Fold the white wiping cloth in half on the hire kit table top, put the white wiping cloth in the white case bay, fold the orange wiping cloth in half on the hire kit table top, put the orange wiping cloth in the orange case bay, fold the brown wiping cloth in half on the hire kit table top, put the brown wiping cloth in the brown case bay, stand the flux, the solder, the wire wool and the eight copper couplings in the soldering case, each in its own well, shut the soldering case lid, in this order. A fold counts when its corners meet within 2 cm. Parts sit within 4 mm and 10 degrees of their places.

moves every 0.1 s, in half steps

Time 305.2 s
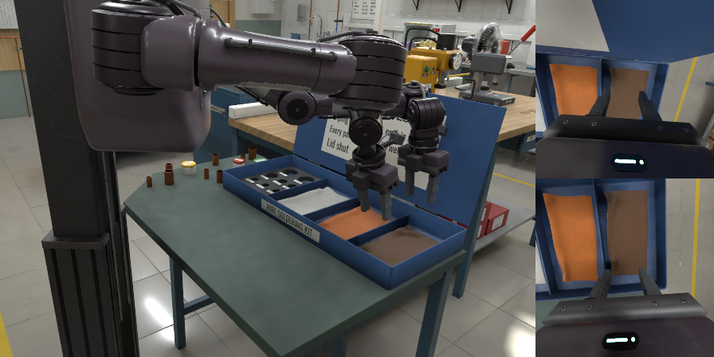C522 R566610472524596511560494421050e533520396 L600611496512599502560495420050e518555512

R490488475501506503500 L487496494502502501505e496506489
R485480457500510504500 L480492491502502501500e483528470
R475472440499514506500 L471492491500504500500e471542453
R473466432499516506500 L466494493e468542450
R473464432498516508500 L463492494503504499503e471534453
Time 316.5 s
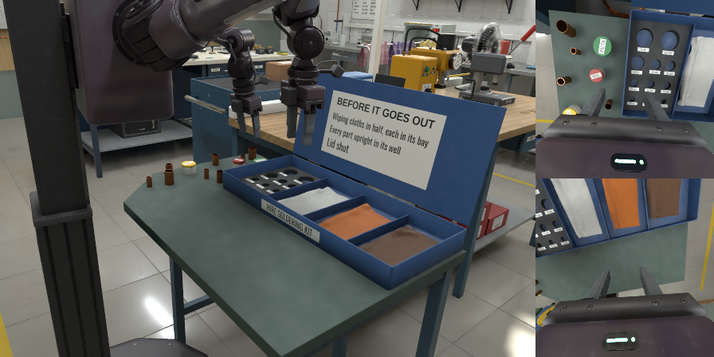C522 R521573488499600500549500413053e519484416 L490600590514598511561500421069e418507613

hold
L483500503
L462504511
L442508519
L430512522
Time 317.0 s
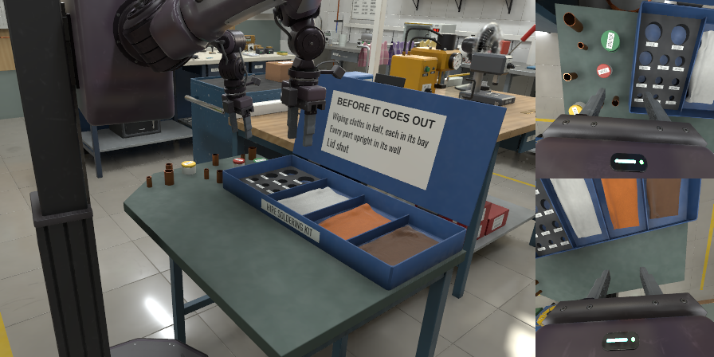C522 R521573488499600500549501413053e519484416 L481601593514598511561500420069e410508614

L424518521
L424522521
L424524520
L427524519
L428524517
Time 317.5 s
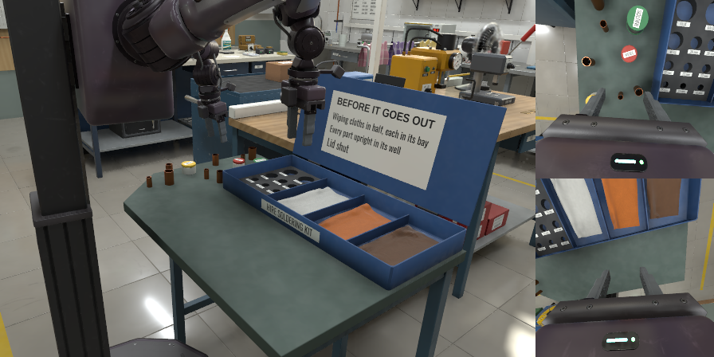C522 R521573488499600500549500413053e519484416 L461608599514598511561500420069e387513614

L428526517
L430530518
L430536518
L431540516
L434538513
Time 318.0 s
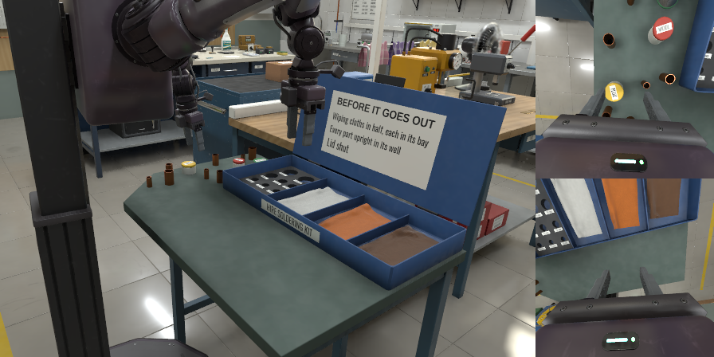C522 R521573488499600500549500413053e519484416 L441618603514598510561500420069e367516607

L449532509
L466526506
L481514502
hold
hold
hold
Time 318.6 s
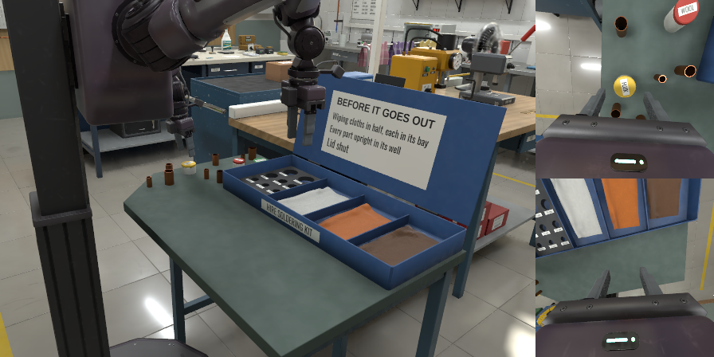C522 R521573488499600500549500413053e519484417 L435622605514598511561500420069e360516604

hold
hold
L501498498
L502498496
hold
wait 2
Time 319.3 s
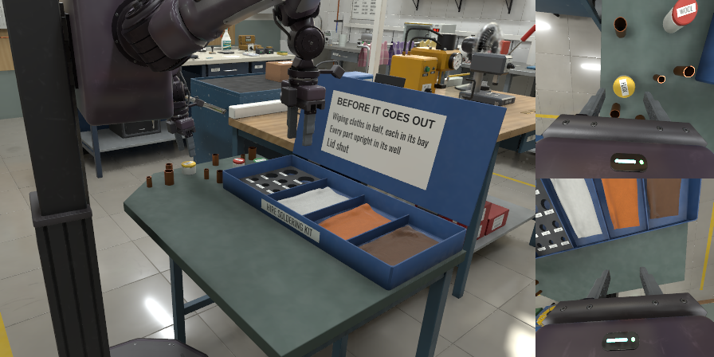C522 R521573488499600500549500413053e519484417 L435622605514598511561500420069e360516604

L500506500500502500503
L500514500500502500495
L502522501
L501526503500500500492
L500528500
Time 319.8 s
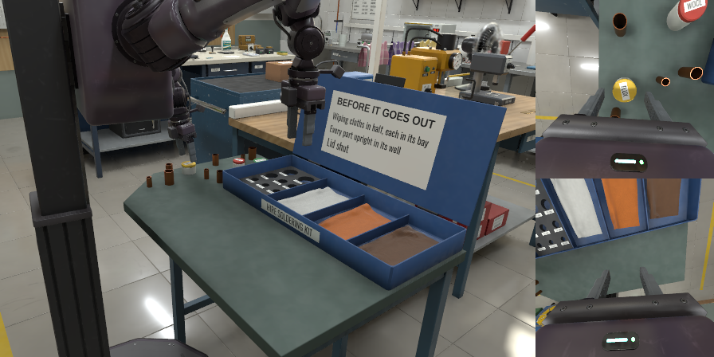C522 R521573488499600500549500413053e519484417 L436628606514599510560500420071e364516606

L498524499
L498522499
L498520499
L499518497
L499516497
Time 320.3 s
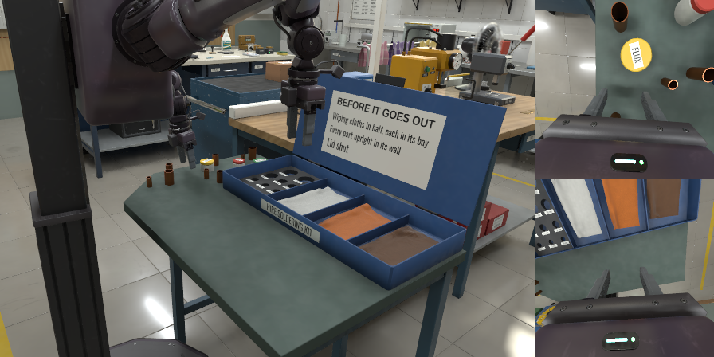C522 R521573488499600500549500413053e519484417 L436634606514599510560500420061e368517608

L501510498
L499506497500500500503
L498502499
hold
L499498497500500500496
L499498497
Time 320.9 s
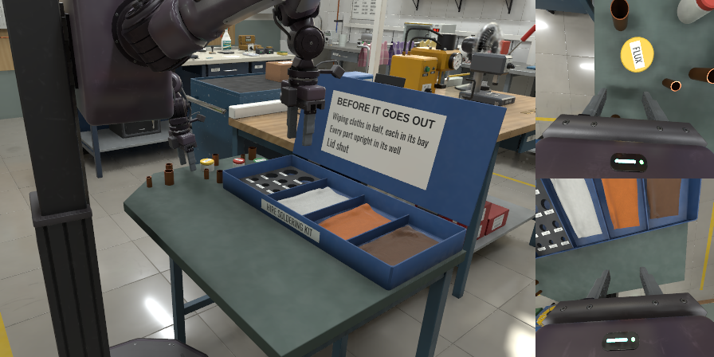C522 R521573488499600500549500413053e519484417 L436636606514599510560500420064e369517608

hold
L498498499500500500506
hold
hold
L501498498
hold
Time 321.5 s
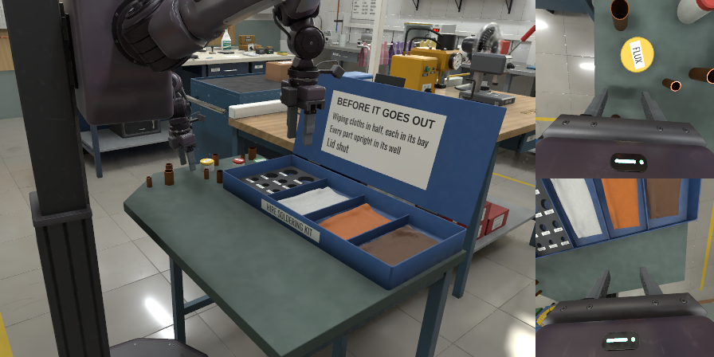C522 R521573488499600500549500413053e519484417 L436636606514599510560500420060e369517608

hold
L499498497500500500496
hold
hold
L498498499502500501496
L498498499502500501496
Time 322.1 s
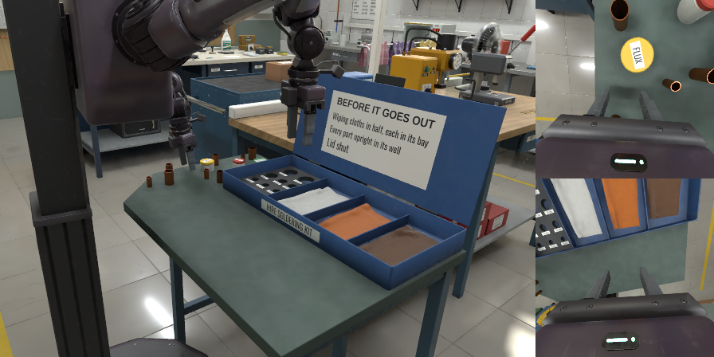C522 R521573488499600500549500413053e519484417 L436636606513599510560500420052e369517608

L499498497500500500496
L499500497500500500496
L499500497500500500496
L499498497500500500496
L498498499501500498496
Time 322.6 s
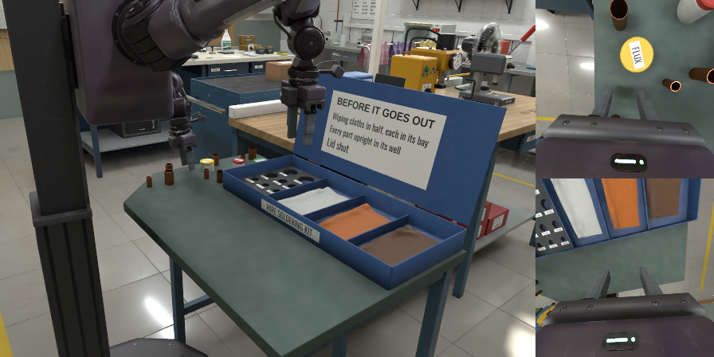C522 R521573488499600500549500413053e519484417 L436636606513599510560500420042e369517608

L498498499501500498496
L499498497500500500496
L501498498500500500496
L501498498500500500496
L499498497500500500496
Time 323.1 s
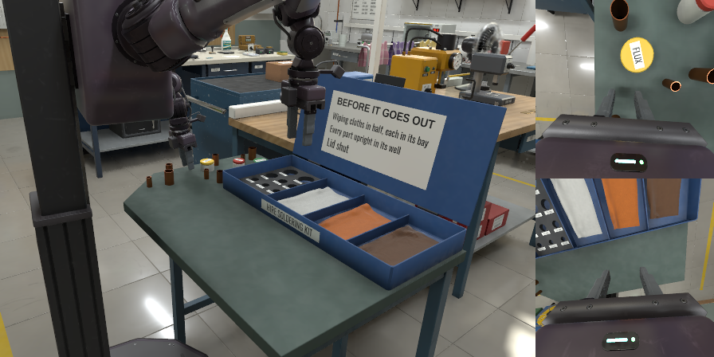C522 R521573488499600500549500413053e519484417 L436636606514599510560500420032e369517608

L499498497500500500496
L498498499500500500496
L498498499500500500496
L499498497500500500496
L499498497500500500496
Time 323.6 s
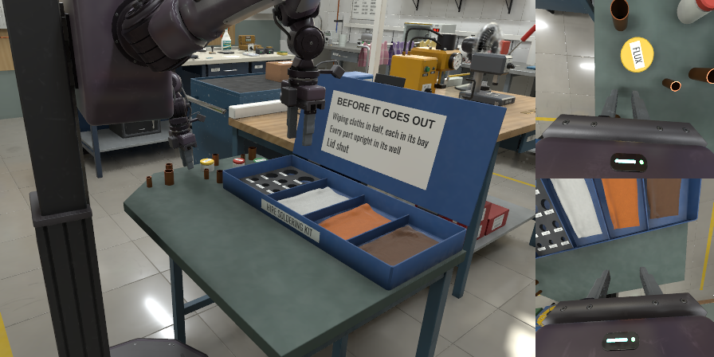C522 R521573488499600500549500413053e519484417 L436636606513599510560500420022e369517608

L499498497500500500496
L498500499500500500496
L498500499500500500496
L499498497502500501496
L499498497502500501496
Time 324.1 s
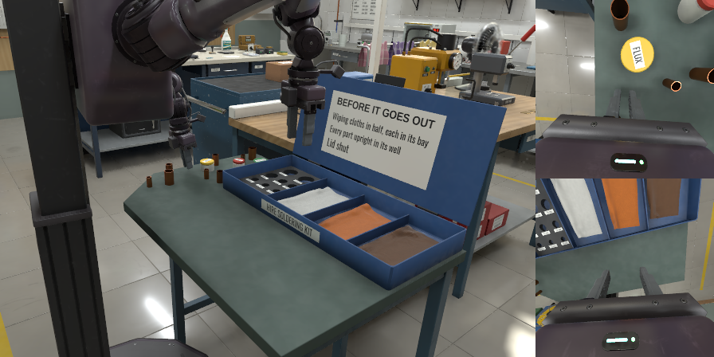C522 R521573488499600500549500413053e519484417 L436636606513599510560500420012e369517608

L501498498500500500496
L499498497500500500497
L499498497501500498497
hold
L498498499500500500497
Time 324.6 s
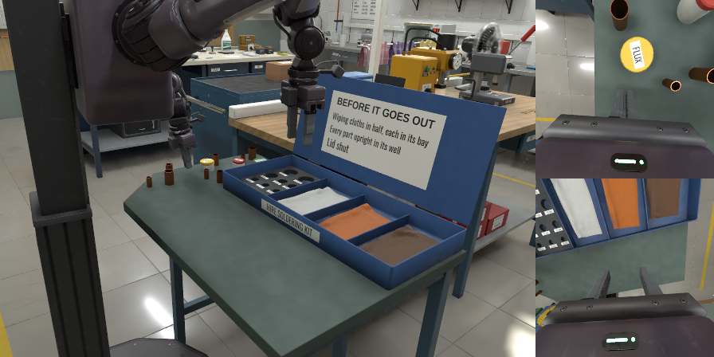C522 R521573488499600500549500413053e519484417 L436636606514599510560500420000e369517608

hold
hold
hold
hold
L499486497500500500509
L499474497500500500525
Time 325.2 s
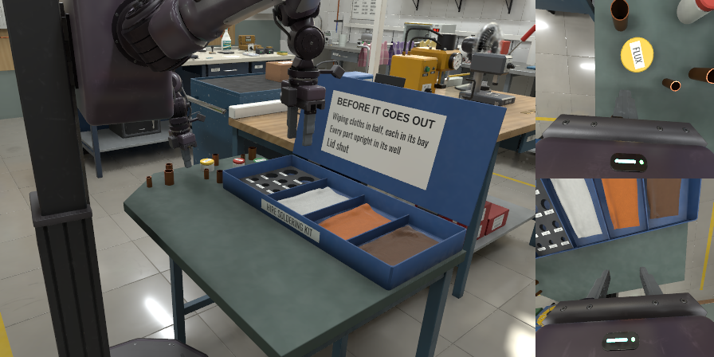C522 R521573488499600500549500413053e519484417 L436635606513599510560500420000e368517608

L500466496
L502462496500500500538
L509468500
L514478504500500500540
L524482509
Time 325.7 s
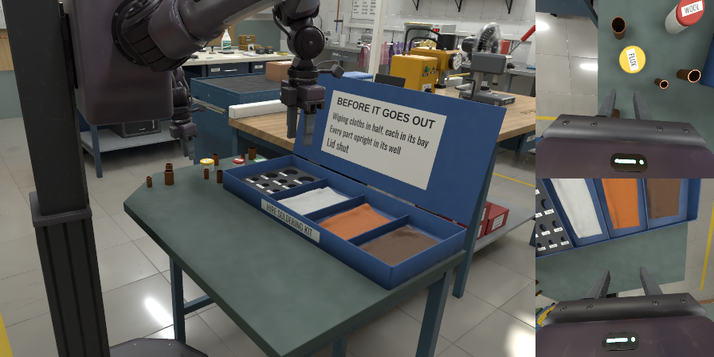C522 R521573488499600500549500413053e519484417 L438626606514599510560500420038e365516606

L534484516500500500523
L543488521
L548490520500500500505
L542492518
L531496515
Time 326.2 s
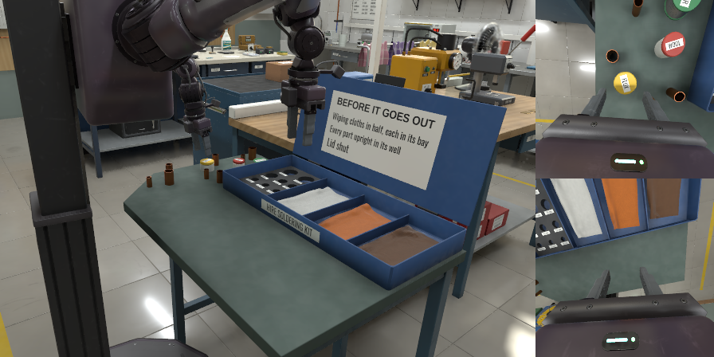C522 R521573488499600500549500413053e519484417 L449624612514599510560500420066e375517611

L516498508
hold
hold
hold
hold
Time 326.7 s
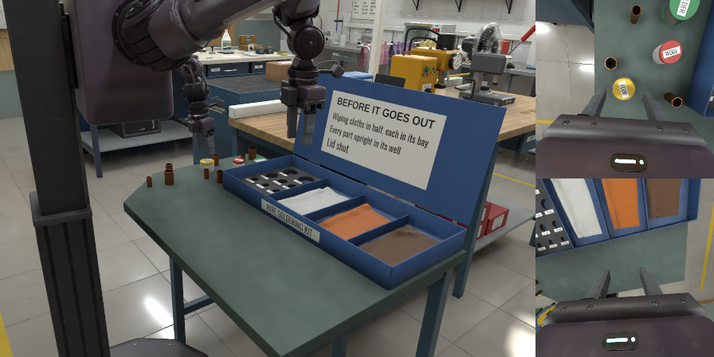C522 R521573488499600500549500413053e519484416 L451624613514599510560500420066e377517611

hold
L499504497
L498510499
L498516499503500499500
L498520499
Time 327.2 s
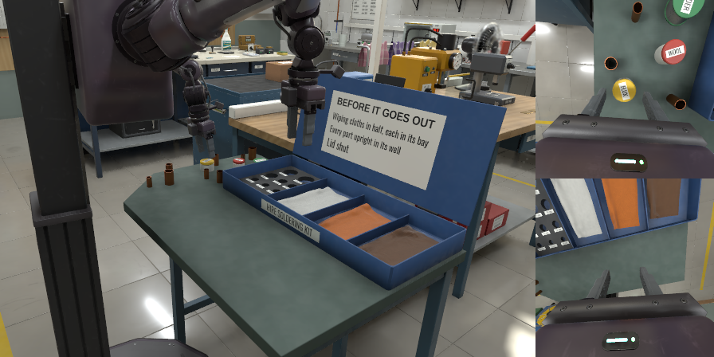C522 R521573488499600500549500413053e519484416 L451627613514598511560500420066e378517612

L498520499
L498518499500498500500
L498518499
L498516499
L498516499
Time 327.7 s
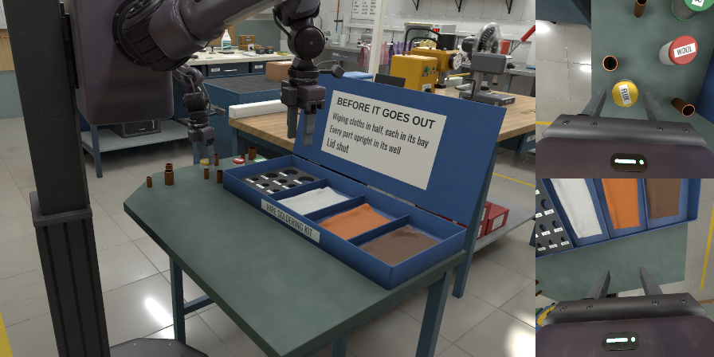C522 R521573488499600500549500413053e519484416 L451632614514598511561500420066e380519612

L499514497
L501512498
L501512498
L501510498
hold
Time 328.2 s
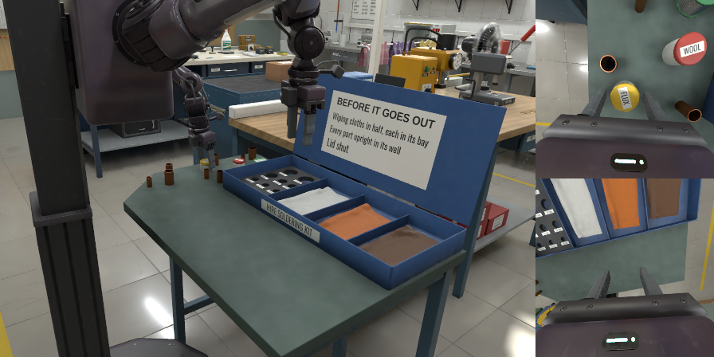C522 R521573488499600500549500413053e519484416 L451636614514598511561500420066e383520613

L499500497
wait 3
L498498499500500500497
L498498499500500500496
L498498499500500500508
hold
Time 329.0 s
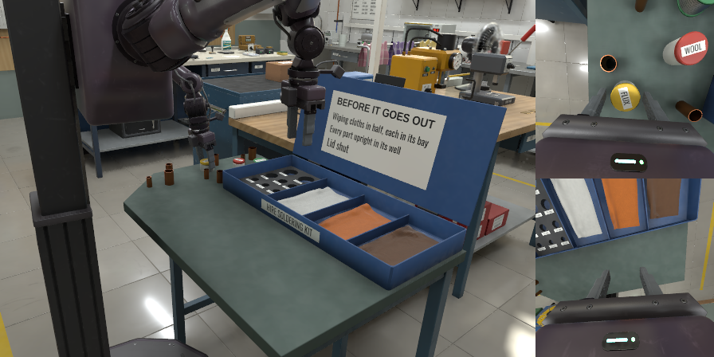C522 R521573488499600500549500413053e519484416 L451636614514598511561500420065e383520613

L501498498
L501498498502500501497
hold
hold
hold
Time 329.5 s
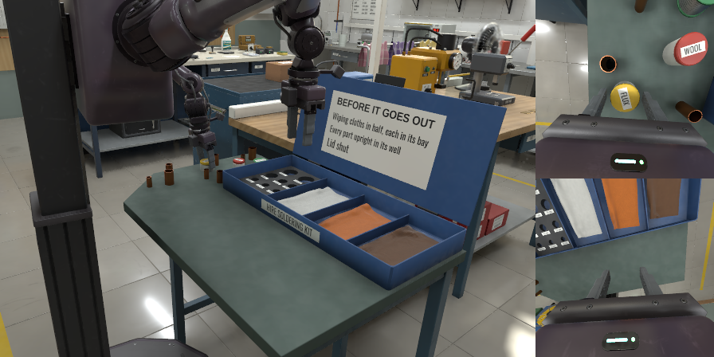C522 R521573488499600500549500413053e519484416 L451636614513598511561501420062e383520613

L499498497500500500508
L499498497500500500497
hold
hold
L498498499500500500496
L498498499500500500497
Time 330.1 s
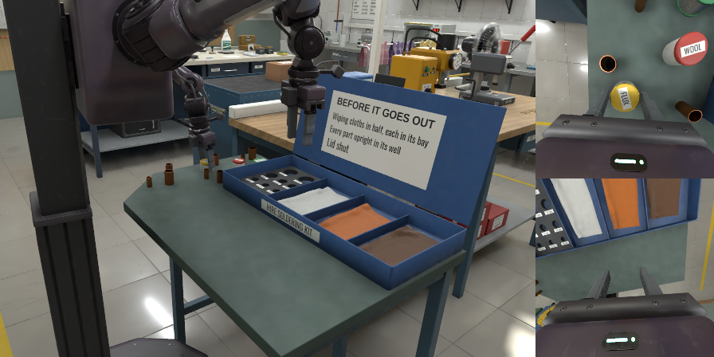C522 R521573488499600500549500413053e519484416 L451636614513599511561501420053e383520613

hold
L499498497501500498497
hold
L499498497500500500497
L499498497
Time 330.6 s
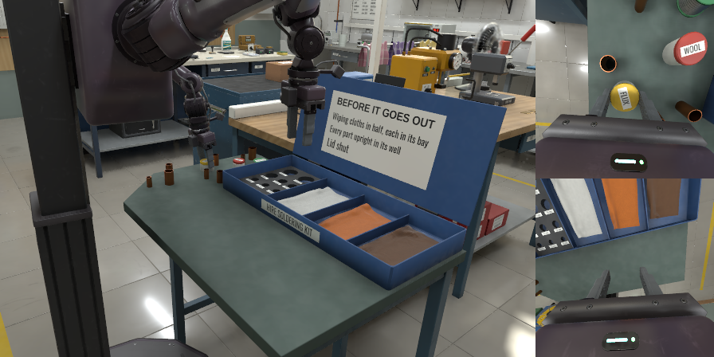C522 R521573488499600500549500413053e519484416 L451636614514598511561501420049e383520613

hold
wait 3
L499486497
L499470497
L499456497500502500500
L497450496
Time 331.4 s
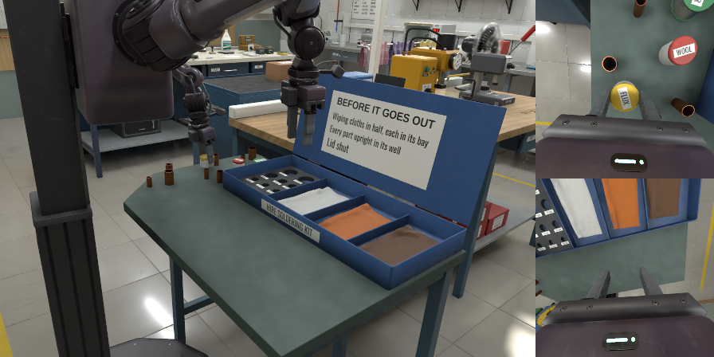C522 R521573488499600500549500413053e519484416 L451631613514598511560500420049e380519612

L502450496
L506458496497500501500
L520466496
L533474496500500500500
L559474492
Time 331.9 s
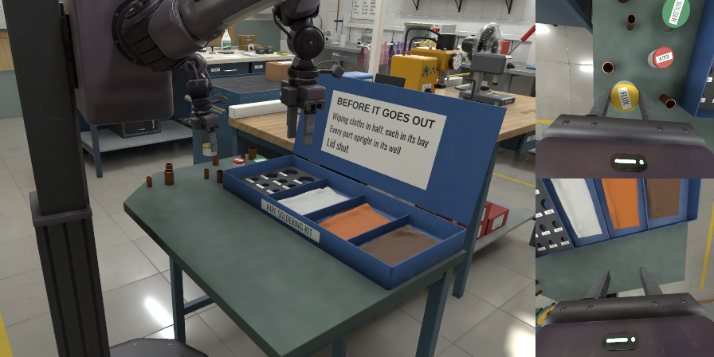C522 R521573488499600500549500413053e519484416 L455620613514599510560500420049e380517612

L578474488
L593478486
L599484487e605500508
L600488485e606496501
L595488485
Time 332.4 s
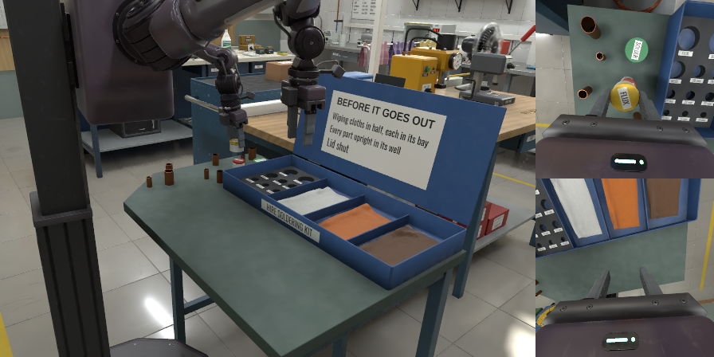C522 R521573488499600500549500413053e519483416 L481615610514599510560500420049e404517615

L592492484
L590498483
L594502478
L601506475
L598506471e599508454
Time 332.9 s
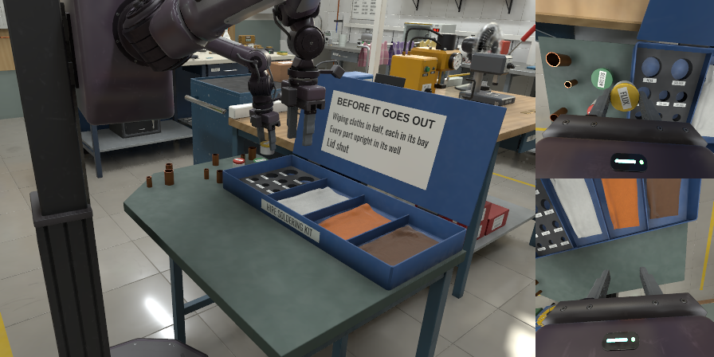C522 R521573488499600500549500413053e519483416 L508616605513599510560500420049e430519609

L586506472
L566506478
L543510485
L524516491
L511522496
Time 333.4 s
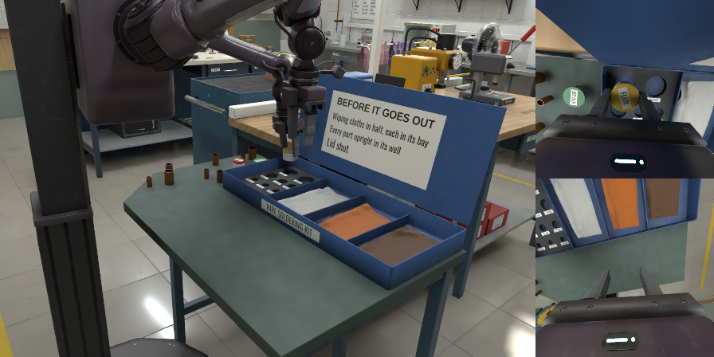C522 R521573487499600500549500413053e519483416 L525619600513599510560500420049e446522599

L501522498
L498518499
L498508499
hold
L496498500
hold
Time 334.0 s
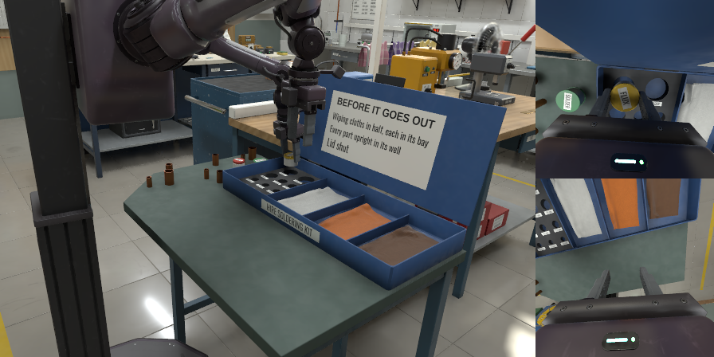C522 R521573488499600500549501413053e519483416 L525624600514599510560500420049e447525597

hold
hold
L497498501
L496498500
L496498500
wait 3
L498500499
L498504499
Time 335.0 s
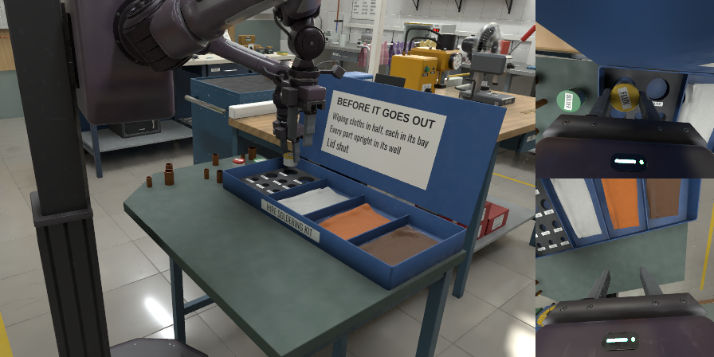C522 R521573488499600500549500413053e519483416 L525624600514599510560500420049e447525598

L496508498
L496510500
L497510501
L499508502
L500508500
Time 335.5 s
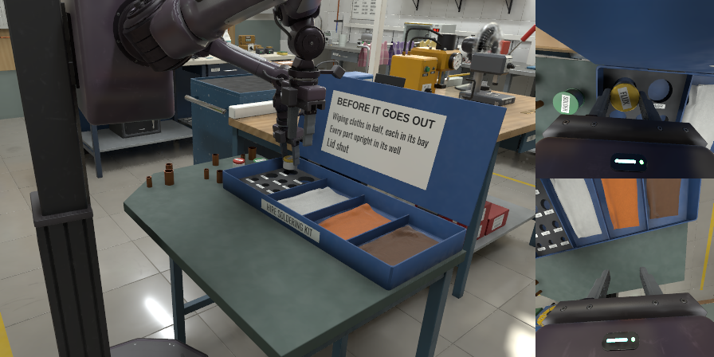C522 R521573488499600500549500413053e519483416 L525627601514599510560500420049e447526597

L498508499
L498508499
L497508501
L498508499
hold
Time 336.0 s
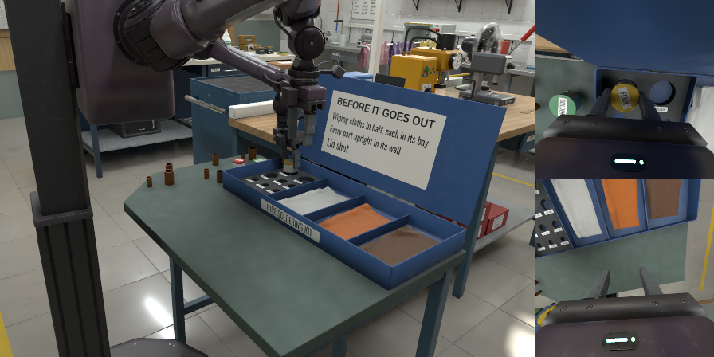C522 R521573488499600500549500413053e519483416 L525630601514599510560500420049e448528596

hold
hold
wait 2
L497500501
L498502499
L496504498
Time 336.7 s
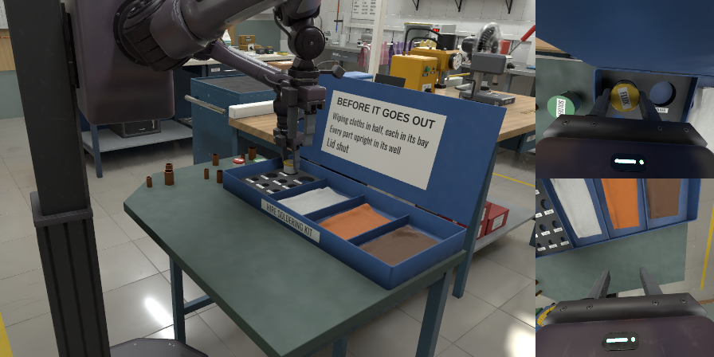C522 R521573488499600500549500413053e519483416 L526630601514599510560500420049e448529595

L496504498
L496504500
L498504499
L498504499
L496506498
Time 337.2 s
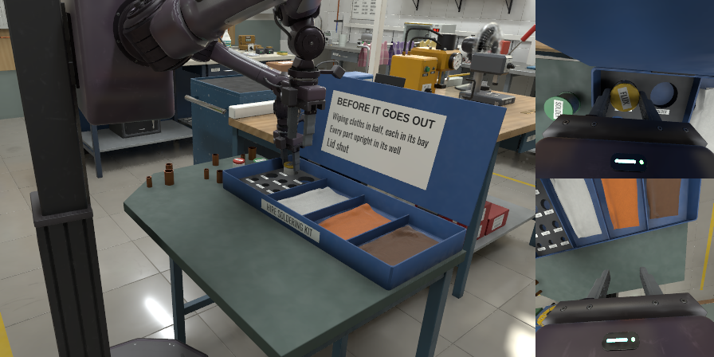C522 R521573488499600500549501413053e519483416 L526632601514599510560500420049e449530595

L496506500
L496506500
L498504499
L498504499
L498504499
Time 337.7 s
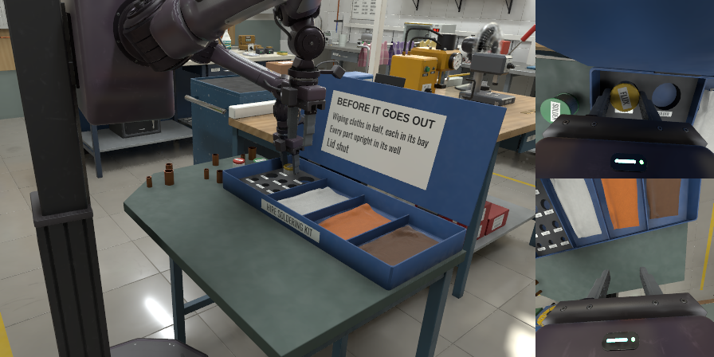C522 R521573488499600500549501413053e519483416 L525634601514599510560500420049e449531594

L499504497
L498504499
L496498498
hold
hold
